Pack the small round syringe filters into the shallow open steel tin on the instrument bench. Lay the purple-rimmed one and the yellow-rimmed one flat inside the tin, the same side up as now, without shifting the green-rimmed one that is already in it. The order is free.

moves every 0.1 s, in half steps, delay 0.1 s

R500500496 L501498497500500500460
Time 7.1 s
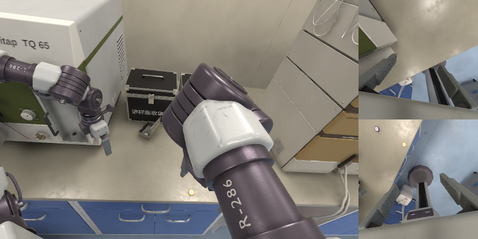C544 R527602296499600495573498432104e526535232 L440648355499600498572499430104e384553338

L506496493504502498460
L515490489511504495460
L525484482516506491460
L531482475519508489460
R498498496 L533480475521510488460
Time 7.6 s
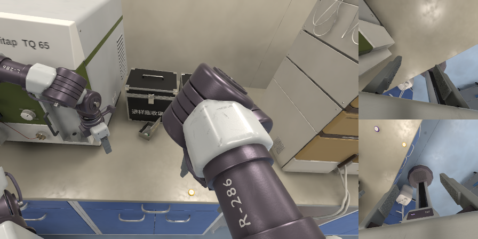C544 R527602296499600495573498432104e526535232 L443646353503600506569502428074e384552336

L532482479521510488465
L529484483517508490500
L521486484514506492500
L514490487508504494500
L506494493
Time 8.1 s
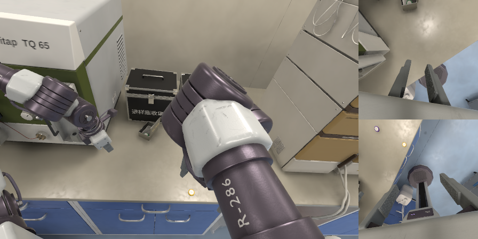C544 R527602296499600495573498432104e526535232 L450642349513597521565508424034e385548332

hold
hold
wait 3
L500498496
L502496495
hold
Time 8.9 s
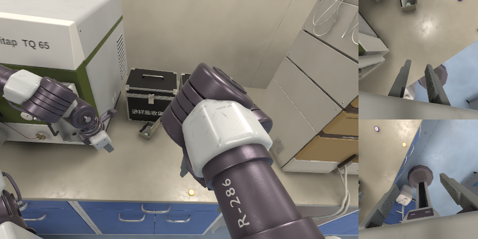C544 R527602296499600495573498432104e526535232 L451642349513597521564508424034e385547332

L500498496
hold
hold
R500498496 L499496498
R500490496e501492502 L499488498e503492503
R500478496e502480504 L500476496e505478502
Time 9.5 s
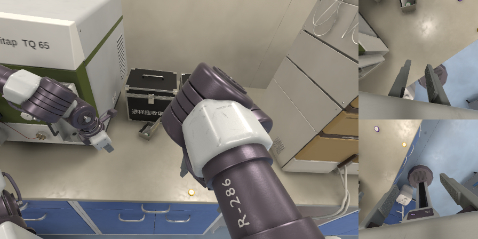C544 R527602296499600495573498432104e526535232 L451642349513597521564508424034e385547332

R500462496e500466504 L500462496e505464502
R500452496e493456505 L500450496e504456498
R498444496e489452505 L499442498e501452497
R498444496e492452506 L499444498e502452499
R501452497e498456505 L498452496e505454502
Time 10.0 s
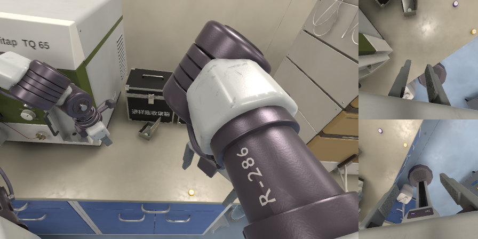C544 R527591295499600495573498432104e525526232 L451630349513597521564508424034e384538331

R501456497e502458504 L500456496e506456504
R501456497e500458504 L501454497e505456502
R500456496e499458503 L501454497e505456502
R500454496e499456503 L500454496e505456502
R500456496e502458504 L498456496e504458505
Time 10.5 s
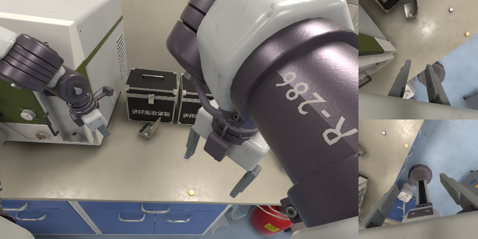C544 R527579296499600495573498432104e524514232 L451619349513597521564508424034e384526331

R500456496e502458504 L498454496e504456505
R498460496e506460504 L500460496e507458506
R500470496e512464501 L500470496e510462509
R500484496 L501484497e508478508
Le504494505
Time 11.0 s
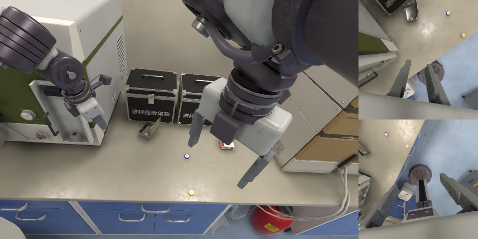C544 R527570296499600495573498432104e526503232 L451609349513597521564508424034e385515332

hold
hold
hold
hold
L500496496 E505500
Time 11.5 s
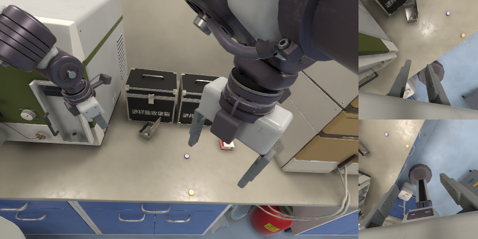C544 R527569296499600495573498432104e526503232 L451609349513597521564508424034e385515332

E526498
E558496
E589494
E609493
E609493
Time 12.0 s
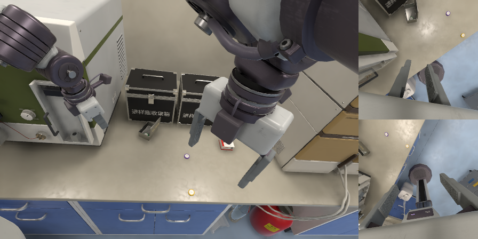C544 R527569296499600495573498432104e526502232 L451609349513597521564508424034e385515332

E588494
E555496
hold
hold
hold
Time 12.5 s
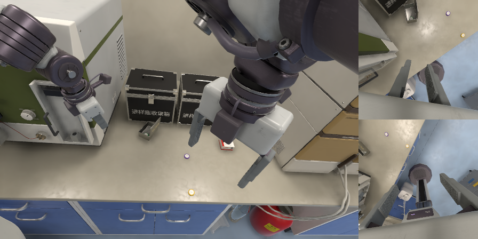C544 R527569296499600495573498432104e526502232 L451609349513597521564508424034e385515332

hold
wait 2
R484498499510486510500e522504474
R465496501522474521500e552512448
R451490500531464527500
R445486499534460532500
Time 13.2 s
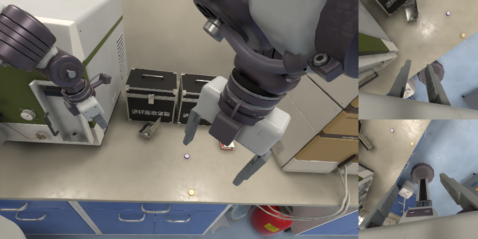C544 R523569297492600501579507439104e531503226 L451609349513597521564508424034e385515332

R441484500534456534500
R438484501534456534500
R436484501534458532500
R439482497534458532500
R444482494532462531500
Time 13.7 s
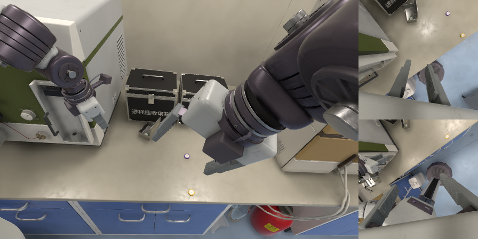C544 R508565297462590521588542477104e551516215 L451609349513597521564508424034e385515332

R452484494527466528500
R464488494520474521500
R475492495515480515500
R484494497510490510500
hold
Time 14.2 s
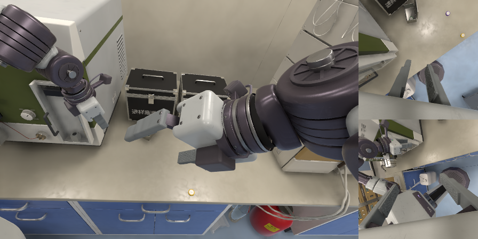C544 R497562296439575525579561511104e562530213 L451609348513597521564508424034e384515332

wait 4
R499498496
hold
hold
hold
R499496496 L498496498
R499486496e499484504 L498486498e505486503
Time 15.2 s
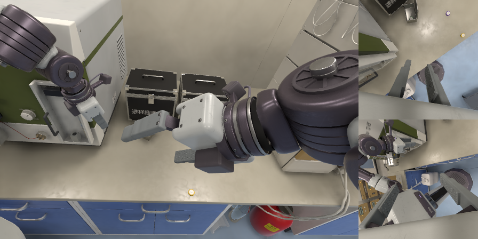C544 R496561296437573525577562513104e563531212 L451609349513597521564508424034e385515332

R498470498e499470504 L498470498e507470504
R497456497e499456506 L499456496e507458504
R497448495e497452505 L499446496e504454499
R499444496e495448503 L498442498e503452497
R499448496e497450503 L500446498e504452499
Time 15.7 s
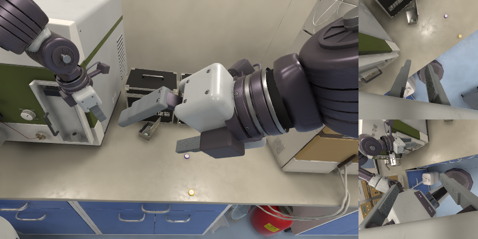C544 R496551296437573525577562513104e563523212 L451599349513597521564508424034e384507331

R499450496e497452505 L498450498e506452501
R500452498e499454506 L500454498e505454503
R500456498e499456504 L498456498e505456503
R498458498e499456504 L499456496e505458503
R499454496e499454504 L499452496e506456501
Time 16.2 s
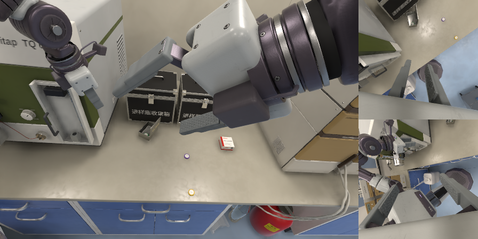C544 R496539296437573525577562513104e563511212 L451587349513597521564508424034e384495331

R499452496e499454504 L499452496e506454501
R499456496e499454504 L498456498e507454504
R499466496e503460505 L498466498e510460510
R499480496e503474505 L498480498e510474510
Le507490506
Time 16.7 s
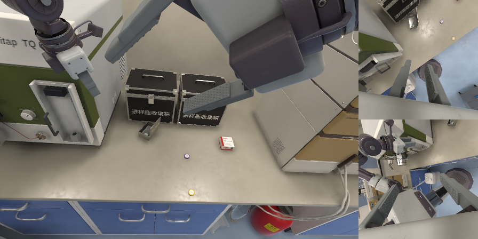C544 R496529295437573525577562513104e563500212 L451577349513597521564508424034e384483331

R500498498 L500498498
hold
hold
hold
L509506504500510490500
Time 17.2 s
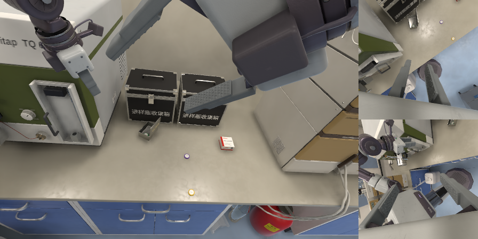C544 R496529296437573525577562513104e563499212 L451577349513597521564508424034e385482332

L521514515501522478500
L530528523501530465500
L531536527505534458500
L533540526510534455500
L537538520516534454500
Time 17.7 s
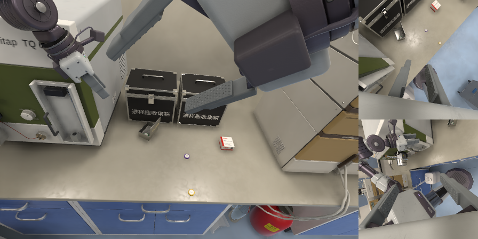C544 R496529296437573526577562513104e563499212 L458583354541590517546495411034e371500340

L538538514522530456500
L539536508525526458500
L538534502527520461500
L537534500528514463500
L533534497531508470500e480656461
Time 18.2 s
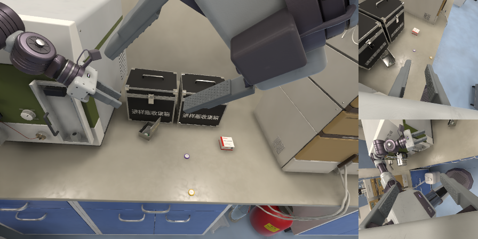C544 R496529296437573525577562513104e564499212 L468593358574565518523501403034e353545342

L529534496532502474500e492642451
L528536496531498478500e502646441
L529542496528494482500
L531546496525490487500
L535552497524486493500
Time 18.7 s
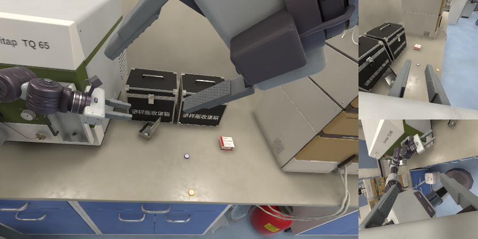C544 R496529296437573525577562513104e563499212 L476603358584542532525522406034e352584329

R501500496 L543562501520484500500
L555574501517484508500
L568578498511488515500
L577580494508490520500
L582578491503494523500
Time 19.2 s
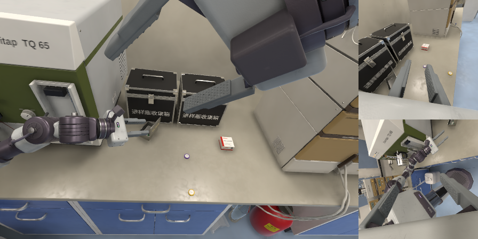C544 R496529296437573525577562513104e563499212 L489621359578541548534536413034e373619306

L584572489501496525500
L588562490498498526500
L592552491497498526500
L593544493494498529500
L594542491491498533500
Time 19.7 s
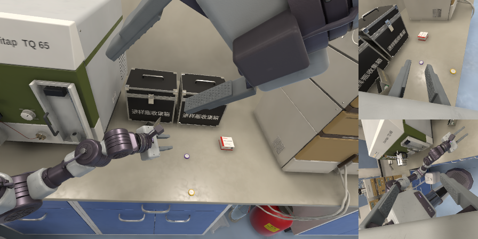C544 R496529295437573525577562513104e563499212 L513638356566557549528542414034e406632295

L594536491486496536500
L593532487483494539500
L579524476477494542500
L559520462468492542500
L539518443463492541500
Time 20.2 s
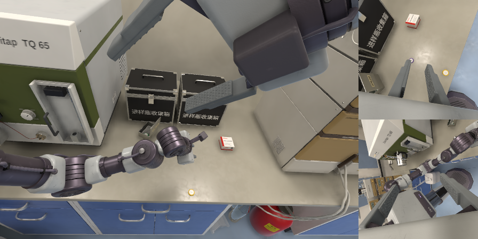C544 R496529296437573525577562513104e563499212 L536647353540582540518536408034e438624308

L522516433459490538500
L505514427460492534500
L497512426461494529500
L489508434467496522500
L489504447474496517500
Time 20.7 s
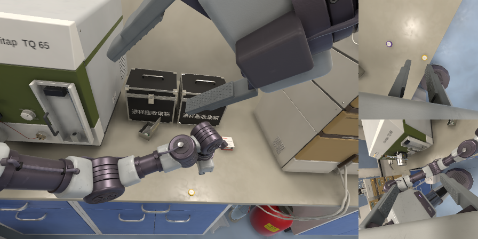C544 R496529295437573526577562513104e563499212 L540652335511599510517508402034e463613302

L491502467484498509500
hold
hold
hold
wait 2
L495498503
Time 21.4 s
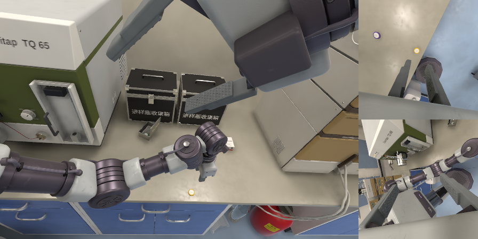C544 R496529295437573526577562513104e563499212 L539652330505600500518499402034e467611299

L493498505
hold
hold
hold
hold
R496506499e499504504 L498506500e505502503
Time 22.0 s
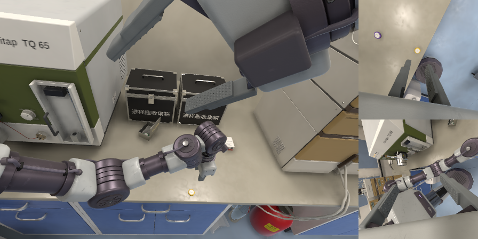C544 R496529295437573526577562513104e563499212 L539652330505600500518499402034e467611299

R496520499e499518504 L498520500e505514503
R496534499e499534506 L496534501e503530503
R496546501e501544506 L496546501e502540500
R496554501e503548507 L498552502e502542498
R496550499e501546504 L498548500e504540499
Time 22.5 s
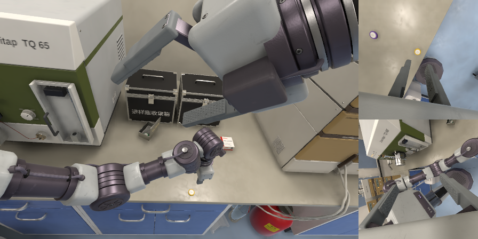C544 R496537295437573525577562513104e564505212 L539661331505600500518499402034e467617300

R494544499e499544504 L497542497e504540501
R495540497e499542506 L496540499e503540503
R494540499e499542506 L496540499e504540501
R496540499e499542506 L496540501e504540501
R496540501e499540506 L496538499e504538501
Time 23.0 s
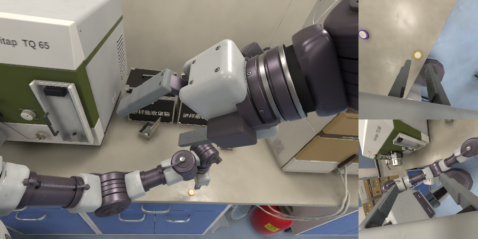C544 R496548295437573525577562513104e564517212 L539672330505600500518499402034e467628299

R496540499e499540506 L496538499e503538503
R496540499e499540504 L498538500e503538503
R496540499e499542504 L498540500e506540501
R496534499e497540505 L498534500e505538503
R496524499e495530505 L496522499e505532503
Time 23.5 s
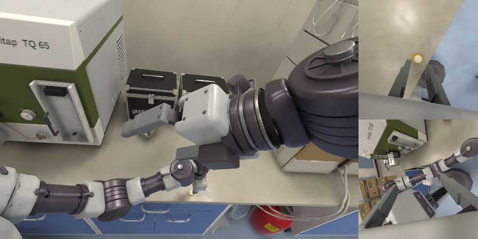C544 R496559295437573525577562513104e564527212 L539683330505600500518499402034e467639299

hold
hold
hold
hold
hold
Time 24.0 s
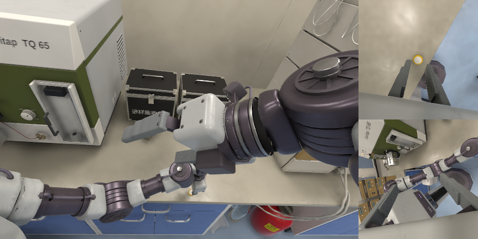C544 R496561295437573525577562513104e563531212 L539685330505600500518499402034e467643300

L498502500500500500490
L498516502
L498532502500500500484
L496536501
L496532499500498500494
L498524500
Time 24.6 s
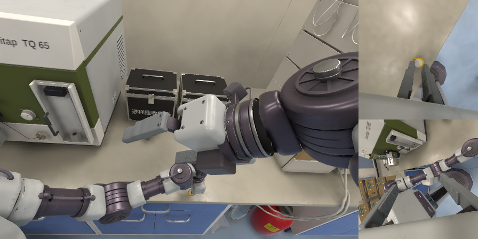C544 R496561295437573526577562513104e563531212 L539690331505600500518499402018e467644299

L498518500500500500497
L498510502
L498506502
hold
hold
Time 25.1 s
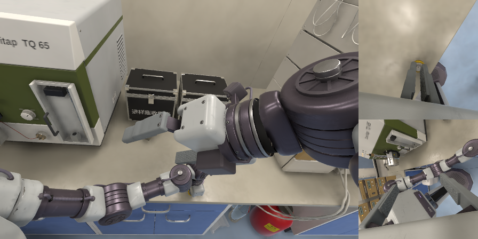C544 R496561295437573526577562513104e563531212 L539695331504600500518499402012e467644298

L498498500500500498488
hold
hold
hold
hold
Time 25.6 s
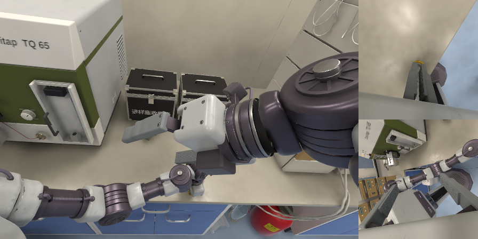C544 R496561295437573526577562513104e563531212 L539695331505600500518499402006e466644298

hold
hold
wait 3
L497498497
hold
hold
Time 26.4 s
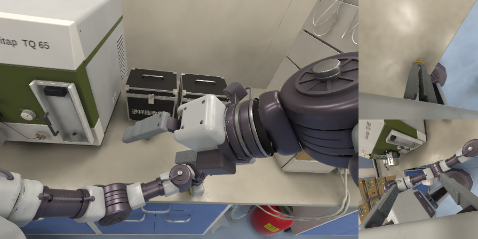C544 R496561295437573526577562513104e563531212 L539695331505600500518499402005e466644298

hold
L488468508502500500500
L473440519506502499500
L448440540513506495500
L424462557518510494500
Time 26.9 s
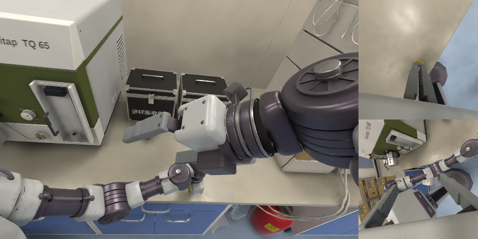C544 R497561295436573526577562513104e563531212 L537689332506600502518501402005e465645300

L412482569520510494500
L411488573522512492500
L411492573520512492500
L413492573518512494500
L412494575513512495500
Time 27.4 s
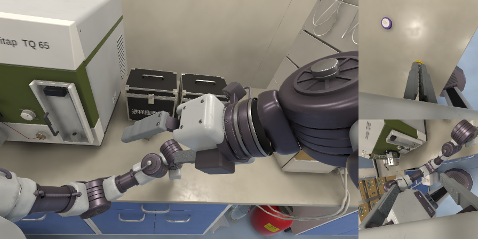C544 R496561295437573525577562513104e563531212 L517683349513597518509517402005e446655305

L417494574509512494500
L420492577505512495500
L424490576503512497500
L426492578498512498500
L426496580495514497500
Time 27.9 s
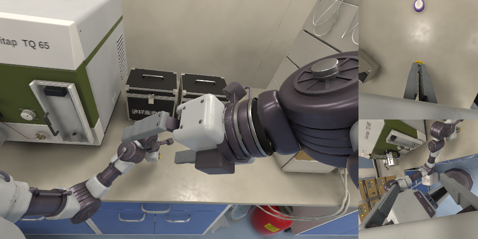C544 R496561295437573525577562513104e563531212 L496681369521595523499524403005e438658303

L428498577492514498500
L432498578492514500500
L445496586493512505500
L461494598496510507500
L483494607501508513500
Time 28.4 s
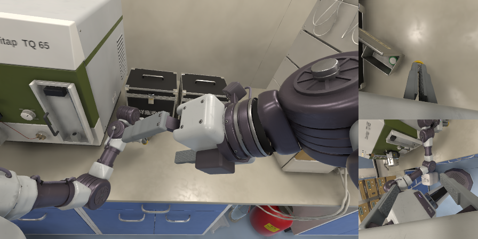C544 R496561295437573526577562513104e563531212 L479681389524596514488517402005e443652313

L504496607505506515500
L514498599504502517500
L517498585505502515500
L515498565506500511500
L509496543507500508500
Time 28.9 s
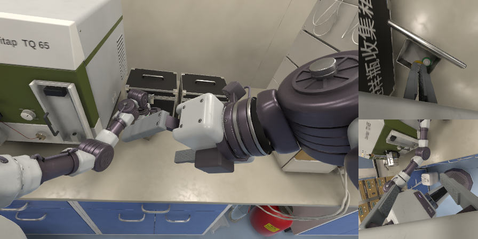C544 R496561296437573526577562513104e563531212 L479681416512598514480516403005e442634337

R497498495 L504496519
L501496504
L500496498500500500500
hold
hold
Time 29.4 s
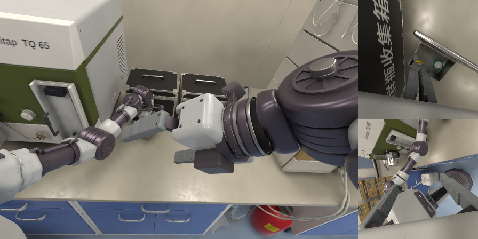C544 R496561295437573525577562513104e563531212 L480681422508598516480518404005e443628342

hold
hold
hold
L502498492
hold
hold
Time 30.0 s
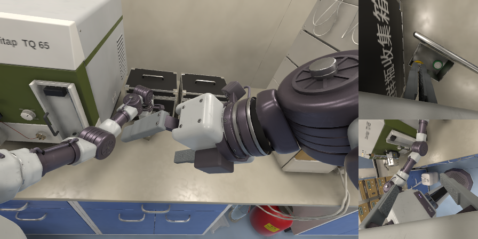C544 R496561296437573525577562513104e563531212 L481681422508598516480518404005e443628342

hold
L495504495
L493514494
L495528495
L499534496
L498536498
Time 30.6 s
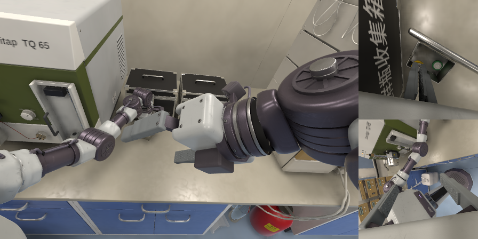C544 R496561296437573525577562513104e563531212 L480684421508598516480517404005e442629341

L498534498
L498524498
L498514498
L497506497
L497502497500498500514
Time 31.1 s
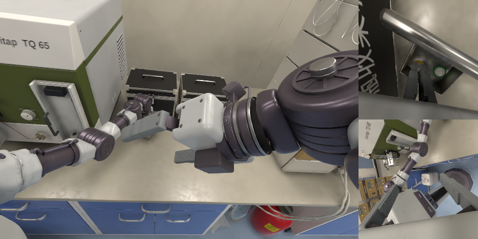C544 R496561296437573525577562513104e563531212 L480692421508598516480517404005e442629342

L497500495500498500506
hold
L499498496
hold
hold
hold
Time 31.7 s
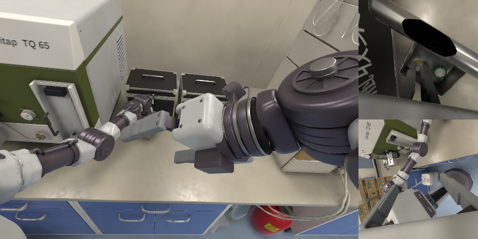C544 R496561296437573525577562513104e563531212 L480693421508598516481517403012e442629342

L501458496
L502424492
L493422466504502499500
L482448433504502499522
L471474406504500499500
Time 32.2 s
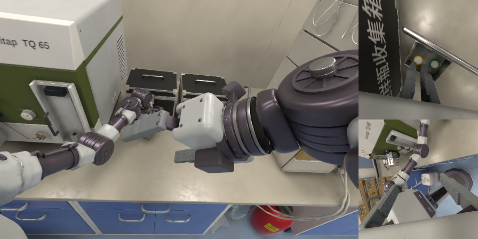C544 R496561296437573525577562513104e563531212 L479681417509598518480519404012e442632339

L470488393505500497500
L485504388503500495500
L509508390498496491500e490556422
L548510402490492490500
L585510420483490486500
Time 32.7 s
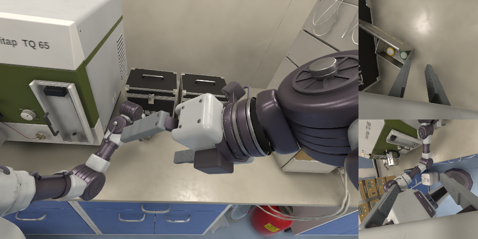C544 R496561295437573525577562513104e563531212 L477680391514597521483523404034e437652318

L609510441481490486500
L617508458480490488500
L619504470482490490500
L620500476486490491500
L616498484489492494500
